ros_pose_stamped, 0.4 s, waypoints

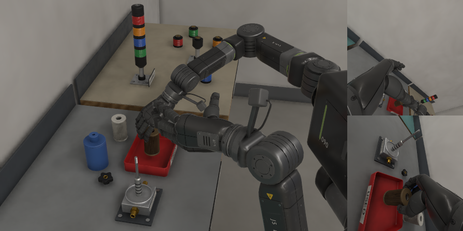R 500 -365 952, 21 -28 -94, 78 62 0, 47, tips 15 16 124, 21 78 126, 4 78 125, -12 71 122, -27 74 109. L 469 63 1342, 1 -100 -6, -100 -1 8, 96, tips 15 12 123, 21 -106 124, 4 -106 125, -13 -107 122, -28 -104 102. Camera 600 728 1775, -13 -81 -57, -99 16 -1
right_pose: {position: {x: 0.5005, y: -0.3652, z: 0.9517}, orientation: {x: 0.428, y: 0.886, z: -0.079, w: 0.158}}
right_gripper: {position: 0.0471}
right_thumb: {thumb_x: 0.0146, thumb_y: 0.0156, thumb_z: 0.1243}
right_index: {index_x: 0.0211, index_y: 0.0776, index_z: 0.1256}
right_middle: {middle_x: 0.0040, middle_y: 0.0778, middle_z: 0.1254}
right_ring: {ring_x: -0.0123, ring_y: 0.0712, ring_z: 0.1220}
right_little: {little_x: -0.0271, little_y: 0.0738, little_z: 0.1094}
left_pose: {position: {x: 0.4690, y: 0.0635, z: 1.3421}, orientation: {x: 0.538, y: -0.491, z: 0.467, w: 0.503}}
left_gripper: {position: 0.0960}
left_thumb: {thumb_x: 0.0150, thumb_y: 0.0120, thumb_z: 0.1231}
left_index: {index_x: 0.0211, index_y: -0.1056, index_z: 0.1242}
left_middle: {middle_x: 0.0040, middle_y: -0.1062, middle_z: 0.1253}
left_ring: {ring_x: -0.0126, ring_y: -0.1069, ring_z: 0.1215}
left_little: {little_x: -0.0281, little_y: -0.1044, little_z: 0.1022}

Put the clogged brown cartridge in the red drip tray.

right_pose: {position: {x: 0.5005, y: -0.3660, z: 0.9242}, orientation: {x: 0.429, y: 0.886, z: -0.079, w: 0.159}}
right_gripper: {position: 0.0335}
right_thumb: {thumb_x: 0.0146, thumb_y: 0.0171, thumb_z: 0.1243}
right_index: {index_x: 0.0211, index_y: 0.0772, index_z: 0.1256}
right_ring: {ring_x: -0.0122, ring_y: 0.0710, ring_z: 0.1220}
right_little: {little_x: -0.0270, little_y: 0.0736, little_z: 0.1094}
left_pose: {position: {x: 0.4692, y: 0.0633, z: 1.3421}, orientation: {x: 0.538, y: -0.491, z: 0.467, w: 0.503}}
